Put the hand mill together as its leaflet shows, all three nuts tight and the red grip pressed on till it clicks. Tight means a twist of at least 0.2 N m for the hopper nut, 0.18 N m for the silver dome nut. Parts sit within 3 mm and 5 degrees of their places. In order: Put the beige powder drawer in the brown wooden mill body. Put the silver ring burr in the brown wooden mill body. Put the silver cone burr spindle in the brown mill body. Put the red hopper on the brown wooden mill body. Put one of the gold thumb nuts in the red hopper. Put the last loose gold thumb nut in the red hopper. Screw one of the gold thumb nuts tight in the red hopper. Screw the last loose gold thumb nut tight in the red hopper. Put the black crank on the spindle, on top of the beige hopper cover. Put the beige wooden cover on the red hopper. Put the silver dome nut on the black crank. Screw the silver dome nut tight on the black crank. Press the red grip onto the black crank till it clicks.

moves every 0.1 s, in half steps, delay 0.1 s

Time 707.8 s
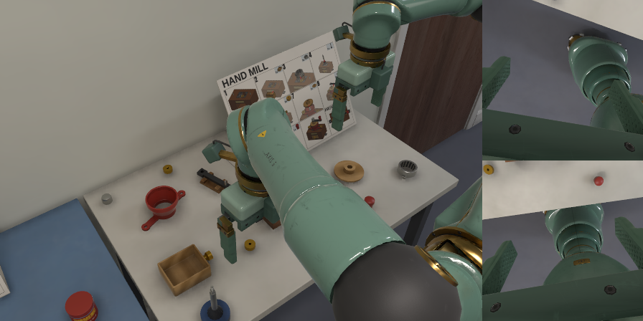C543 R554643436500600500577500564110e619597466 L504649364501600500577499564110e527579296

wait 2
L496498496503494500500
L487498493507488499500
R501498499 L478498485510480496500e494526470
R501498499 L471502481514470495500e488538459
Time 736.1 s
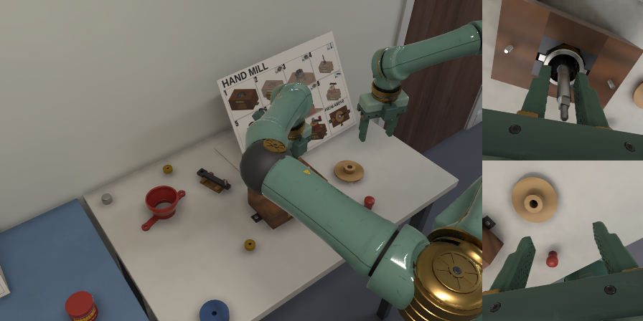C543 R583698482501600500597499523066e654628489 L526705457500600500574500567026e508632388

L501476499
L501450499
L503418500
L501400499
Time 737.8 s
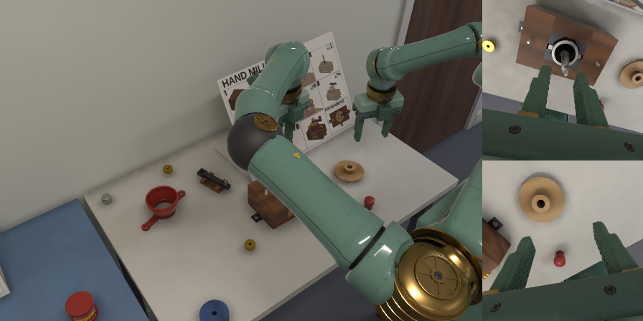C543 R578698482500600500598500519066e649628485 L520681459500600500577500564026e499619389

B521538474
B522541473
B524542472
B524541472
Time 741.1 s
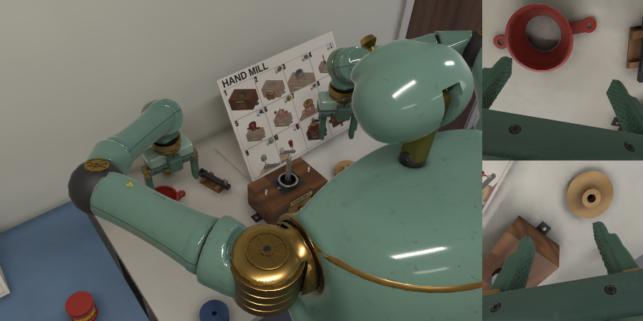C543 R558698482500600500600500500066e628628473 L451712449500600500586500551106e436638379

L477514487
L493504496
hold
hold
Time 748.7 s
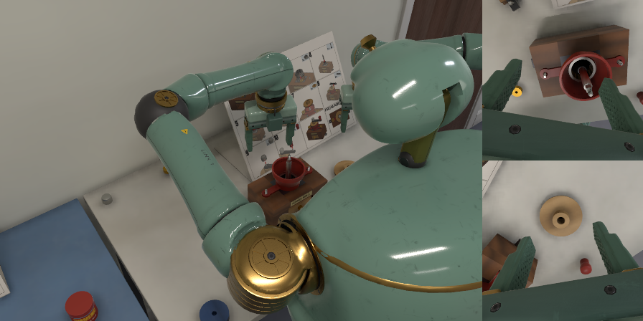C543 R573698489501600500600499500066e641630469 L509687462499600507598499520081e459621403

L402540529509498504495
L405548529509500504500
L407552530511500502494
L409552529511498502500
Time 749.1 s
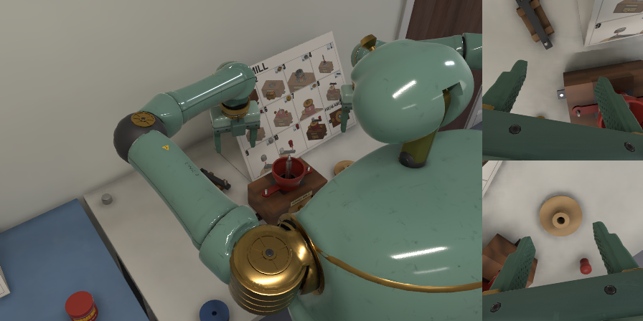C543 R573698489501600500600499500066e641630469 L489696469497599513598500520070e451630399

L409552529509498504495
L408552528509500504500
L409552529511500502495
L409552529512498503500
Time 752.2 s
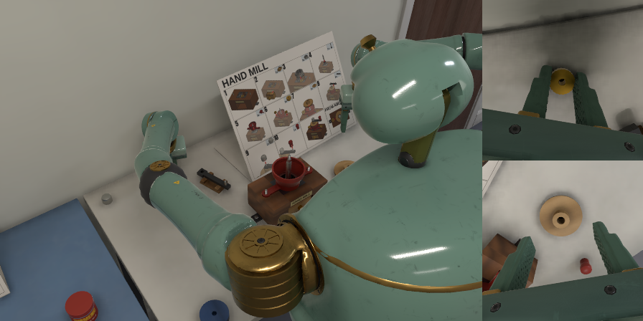C543 R573698489501600500600499500066e641630469 L444731488493595530598500521025e459658402

R467484466502492501497 L498460484e460468476
R445474445500488500500 L493450452
R429468432500484500500 L492454421
R422466422500482500500 L489454404
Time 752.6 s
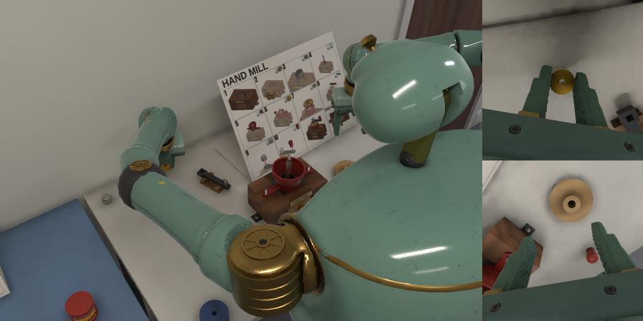C543 R562693480500600500600500509063e633626471 L443722480492595531598501521025e446650392

R422466422500482500500 L491456401
R422470422498482499500 L491456404
R422474422499480502496 L491458404
R420480421499480502500 L490458402
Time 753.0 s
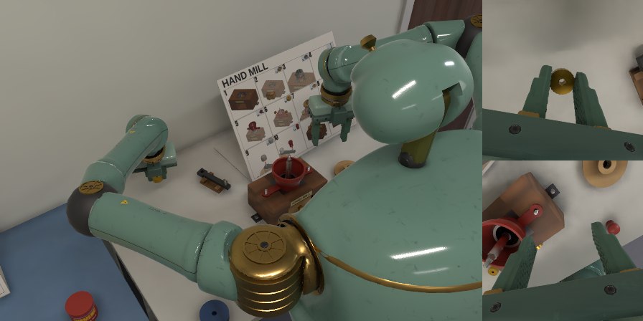C543 R545687464500600500598500522059e616620473 L441713460493595531598501521025e433643372

R420486421500482500500 L490456402
R418494420500482500500 L490456402e476472408
R418504420499482502497 L490458405
R422518422499482502500 L490458405
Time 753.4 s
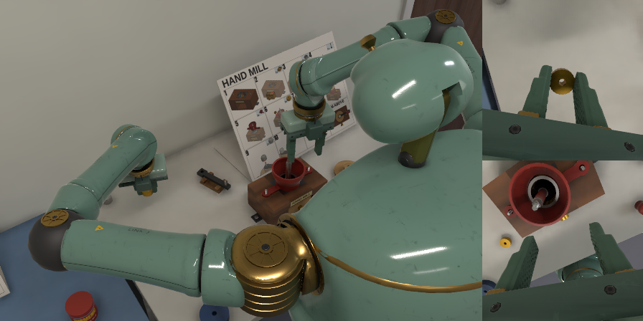C543 R530685449501600500594499533055e600617471 L438705442493595531598501521025e428639357

R424532426499482502500 L491458408
R428548431499482502500e409544474 L493464424498500499500
R432562436499484502500 L494474443
R439576443501486503500 L498488470
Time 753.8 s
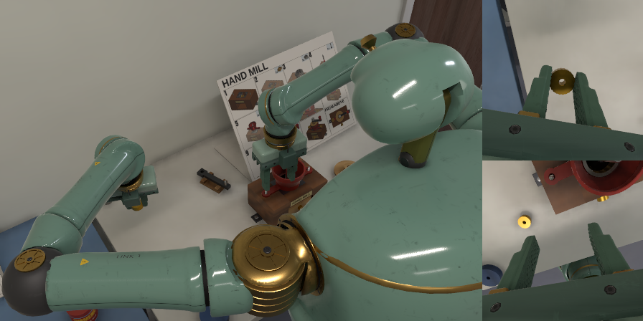C543 R515693434501600500589499545056e580621466 L436697425493595531598501521025e427637338

R443584448501488503497 L499494490498500499500
R451592454501488503500
R460594462499490502500
R470580473501494503500
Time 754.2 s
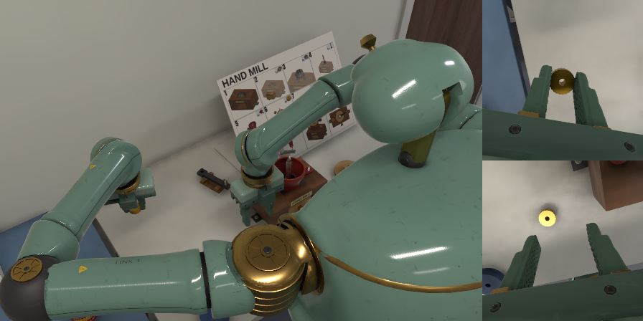C543 R503711423501600500585499553053e565634458 L436696423493595530598500521025e427636334

R480560482501496503500
R491532492
hold
hold
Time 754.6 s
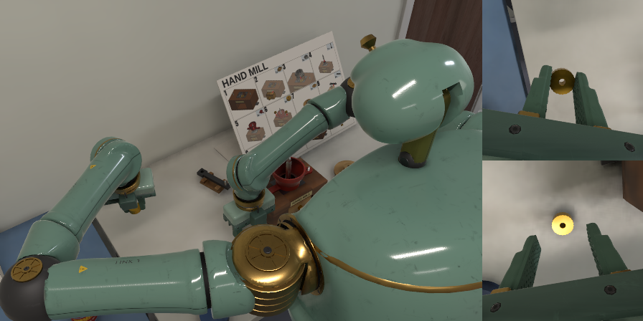C543 R499722419500600500583500555053e559644453 L436696423493595530598500521025e427636334

hold
R502500501
hold
R501502503
hold
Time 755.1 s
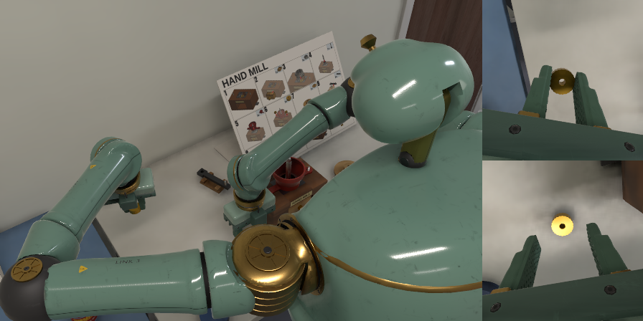C543 R500722420500600500583500555053e560644453 L436696423493595530598500521025e427636334

hold
hold
R501506498
R501516498
R499532497
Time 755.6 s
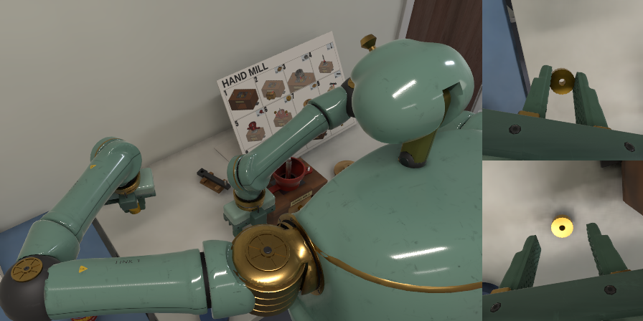C543 R500722420500600500583500555053e560645453 L436696423493595530598500521025e427636334

R499540497
R500536500
R500524500
hold
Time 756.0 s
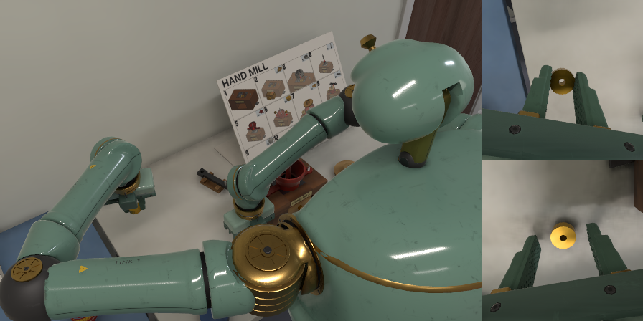C543 R499730420500600500583500555053e559651452 L436696423493595530598500521025e427636334

hold
hold
R502500501500500500460
R502500501500500500460
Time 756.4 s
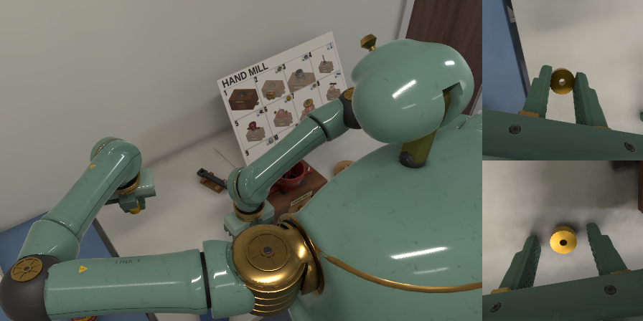C543 R499731420500600500583500555046e559651452 L436696423493595530598500521025e427636334

R501500498500500500460
R501498498500500500490
R501498498500500500490
R500498500500500500490
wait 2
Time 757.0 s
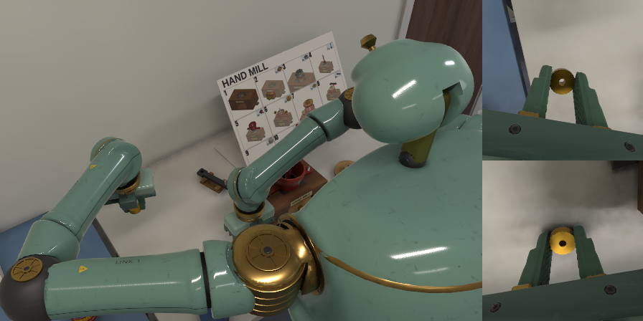C543 R499731420500600500583500555025e559651452 L436696423493595530598500521025e427636334

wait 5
R501498498
hold
hold
hold
R502476501500496500500
R506452506500490500500 L504498501
R519428522500470500500 L523498505500502500500
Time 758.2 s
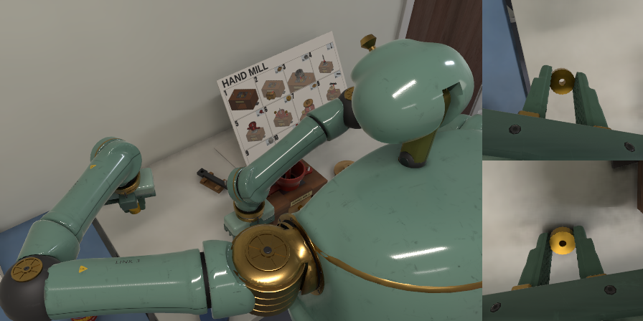C543 R499730420500600500583500556025e559650452 L436696423493595530598500521025e427636334

R532416535500448500500 L546500513500506500500
R540410545500434500500 L576500526500510500500
R542412549501430498500 L598498533500514500500
R544416550499428497500e557470537 L608498535500516500500e501488575
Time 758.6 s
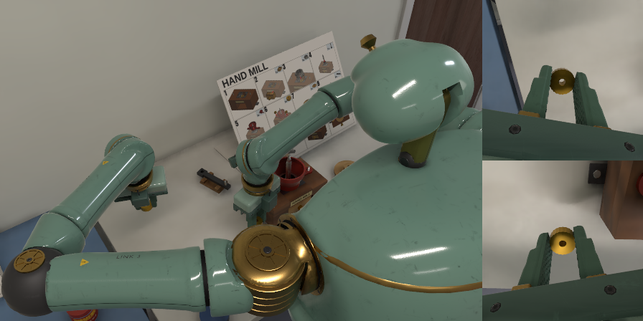C543 R505713426499600500561501579025e567640460 L445696426494595530598500518025e427636339

R544422550499426497500 L608498535500516500500e507484581
R544428550501424498500 L608498535500514500500
R544434550501424498500 L608498535500514500500
R544442550501424498500 L608500535500514500500
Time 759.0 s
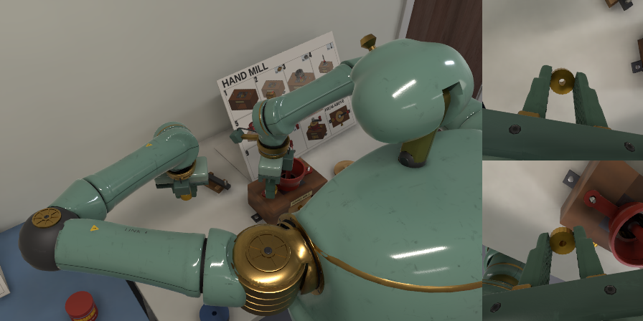C543 R515695438499600500505500600025e582633468 L470696434498595530600501506025e429633361

R543450552501424498500 L608500535500516500500
R543462552501426498500 L608498535500516500500
R544472550501426498500e551520517 L608498535501514498500
R544484550501424498500 L608500535501514498500
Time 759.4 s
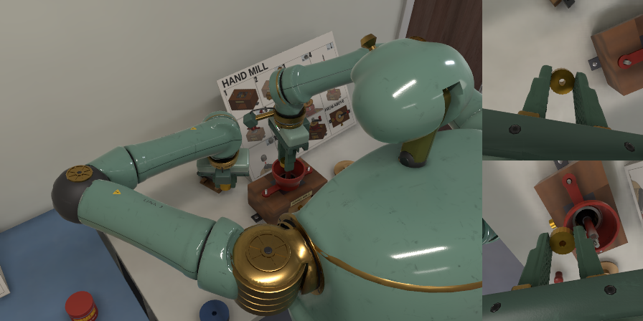C543 R522686447500600500459500591025e590633471 L490696440500595530600501496025e435632377

R543494552501424498500 L602504533500514500500
R543504552500426500500 L575516525502510501500
R544518550500428500500 L542528513503506499500
R539548547503430499500 L515524503
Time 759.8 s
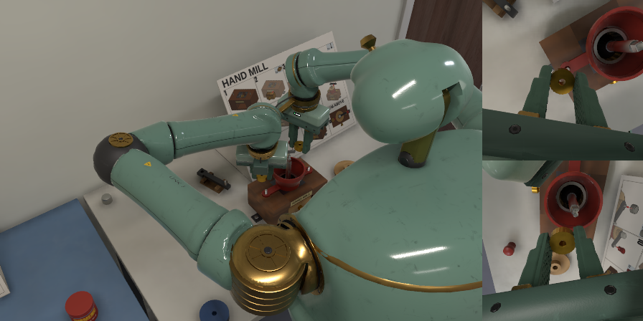C543 R533685460500600500414500551025e604642474 L512699447503595530599501487025e447633395

R535574542503436499500e539590492
R525574528500458500500
R513558513500480500500
R503532502
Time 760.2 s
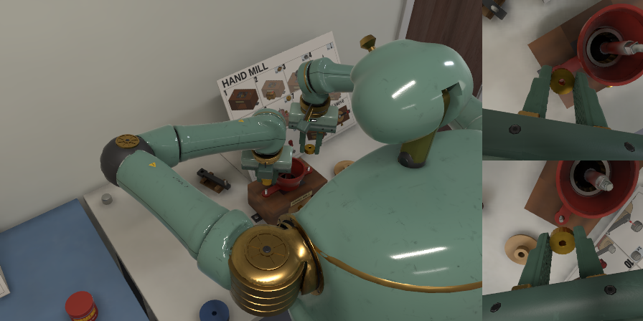C543 R539697467500600500401500517025e609655473 L513701447504595531599500486025e448635395

hold
hold
hold
R499510497 L499510502497500501500
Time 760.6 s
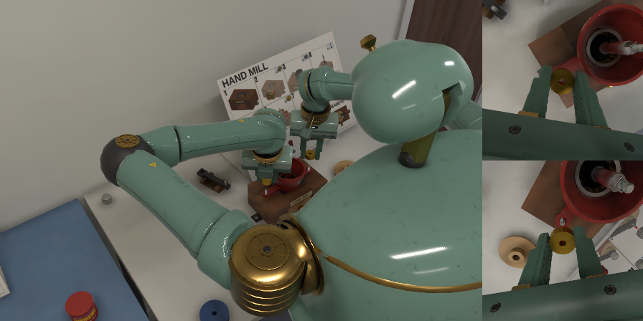C543 R539701467500600500401500514025e610659472 L513701447504595531599500486025e448635395

R499524497 L498522503
R499530497 L499528502
R501528498 L500526500
R501522498502498501500 L501522498
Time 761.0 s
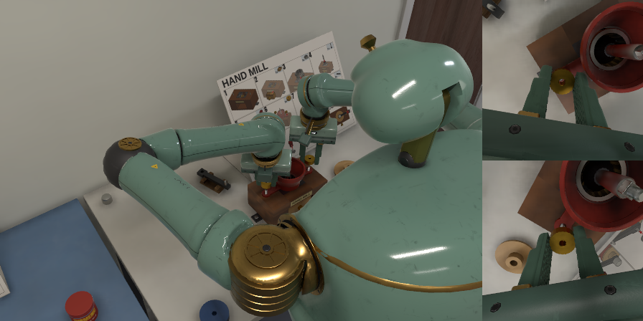C543 R539707467500600500401500514025e610663471 L513706448504595529599500486025e448638396

R500518500 L501518498
R500516500 L498516499
R500516500 L498522499
R500510500 L498522499
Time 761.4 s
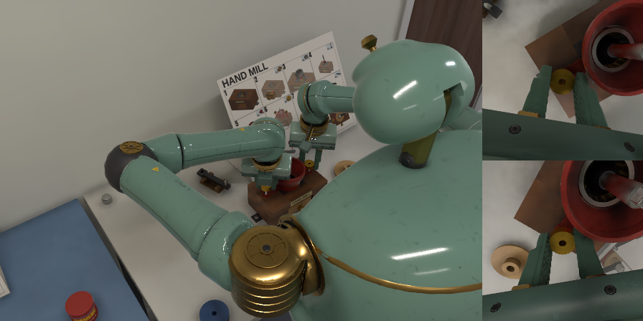C543 R539711467500600501401499513025e611666470 L513709448504595530599500486025e448640396

L500512500
hold
hold
L499504502500500500514
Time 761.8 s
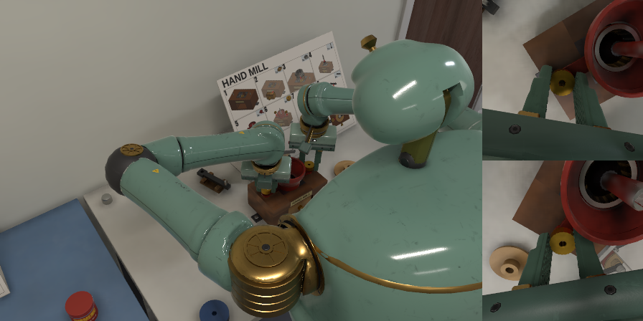C543 R539711467500600501401500513025e611666470 L513710447504595530599500486025e448641396

L499504502500500500509
hold
hold
L501498498494500501500
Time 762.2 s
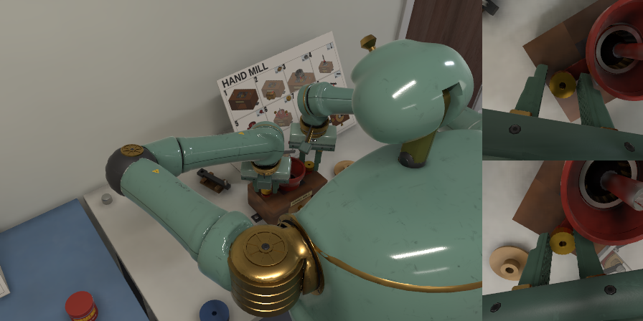C543 R539711467500600501401500513025e611666470 L513710448504595529599500486034e448641396

L501500498483500503500
L501500496475500502500
L499500494472500503500
L499500494473500504500
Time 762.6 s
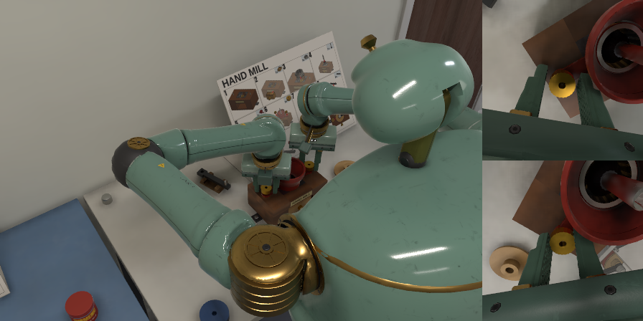C543 R539711467500600501401500513025e611666470 L513711447502599517599500486034e451639398

L501500496473500504500
L501500496479500503500
hold
hold
